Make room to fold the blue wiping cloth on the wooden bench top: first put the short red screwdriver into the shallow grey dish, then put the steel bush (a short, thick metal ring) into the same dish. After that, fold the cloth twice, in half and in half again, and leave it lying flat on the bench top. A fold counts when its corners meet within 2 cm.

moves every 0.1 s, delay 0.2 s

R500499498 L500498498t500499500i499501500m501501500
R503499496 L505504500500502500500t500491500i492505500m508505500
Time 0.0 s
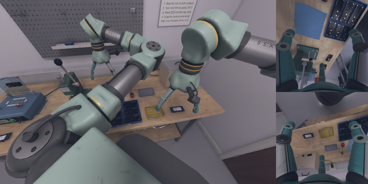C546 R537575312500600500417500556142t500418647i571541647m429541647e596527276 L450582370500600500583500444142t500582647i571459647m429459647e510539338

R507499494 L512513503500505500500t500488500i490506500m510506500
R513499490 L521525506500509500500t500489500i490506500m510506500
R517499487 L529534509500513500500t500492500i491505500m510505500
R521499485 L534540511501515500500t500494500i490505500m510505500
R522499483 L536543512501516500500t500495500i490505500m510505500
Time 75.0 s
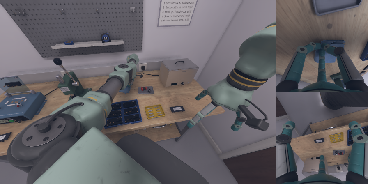C546 R561574295500600500417500556142t500418647i571541647m429541647e617527255 L480642411485597482538490408002t500506648i509494646m491494647e479570352

L500497495i512493502
Lt500506500i505497501m495497501
L500496495
L501494495t500499500
L501485496e509494499
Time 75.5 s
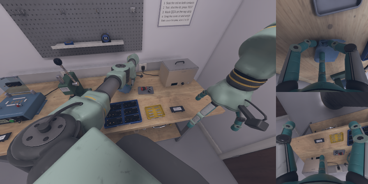C546 R561574295500600500417500556142t500418647i571541647m429541647e617527255 L480642411485597483538490408035t500526647i522487647m478488646e475570352

L502477497e513490498
L502475496501500499500e530489494
L500479490501501499500e542491488
L499483486502501499500e546492486
L498485485502501499500e535493487
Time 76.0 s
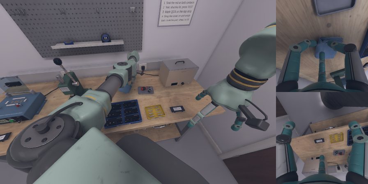C546 R561574295500600500417500556142t500418647i571541647m429541647e617527255 L481636412485597483538490408034t500525647i522487647m478488647e480566352

L497485487502500499500
L496487485503501498500
L494492478504502496500
L492495471505503495500
L492497466507503494500
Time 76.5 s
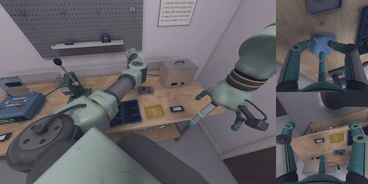C546 R561574295500600500417500556142t500418647i571541647m429541647e617527255 L480629407488598486537492407034t500525647i522487647m478488647e498563345

L491497465507503494500
L491498466507503494500
L492498472505502495500
L494499480504502496500
L497499489
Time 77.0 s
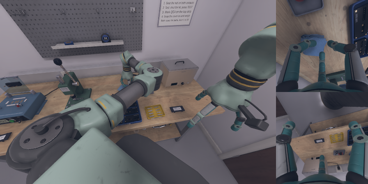C546 R561574295500600500417500556142t500418647i571541647m429541647e617527255 L477628394497600497532498405034t500525647i522487647m478488647e514565334

hold
hold
hold
hold
L498500500500504500500
L498502502500509500500
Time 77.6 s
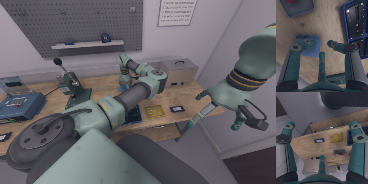C546 R561574295500600500417500556142t500418647i571541647m429541647e617527255 L476629389500600501530501405034t500525647i522487647m478488647e517565332

L498505504500514500500
L498507506500518500500
L497508506500520500500
L497508506500521500500
L497507506499521501500
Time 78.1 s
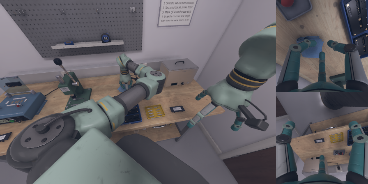C546 R561574295500600500417500556142t500418647i571541647m429541647e617527255 L475630390500600500515500401034t500525647i522487647m478488647e516567333

L498507506500521501500
L498506505500521500500
L498507504500520500500
L498506504500520500500
L498507503500519500500
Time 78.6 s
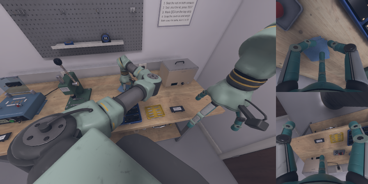C546 R561574295500600500417500556142t500418647i571541647m429541647e617527255 L474634394499600500482500402034t500525647i522487647m478488647e512572334

L498511503500516500500
L498515504500511500500
L499518504
L499517503
L499511501
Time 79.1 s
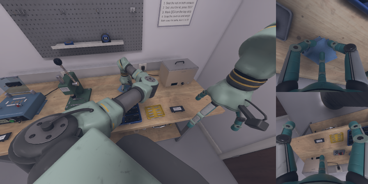C546 R561574295500600500417500556142t500418647i571541647m429541647e617527255 L474639396499600500456499410034t500525647i522487647m478488647e509577335

hold
hold
L500500498
hold
Lm499499500
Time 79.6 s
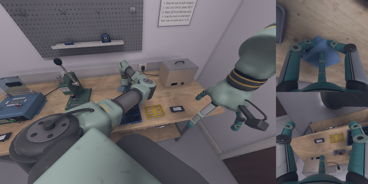C546 R561574295500600500417500556142t500418647i571541647m429541647e617527255 L473644397499600500455500411034t500525647i522487647m479488646e507580335

Li500501500
L500501498
Lm499499501
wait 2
L500501498502501502500
L501500497507501504500
L502500496511500507500
L502500495515500510500
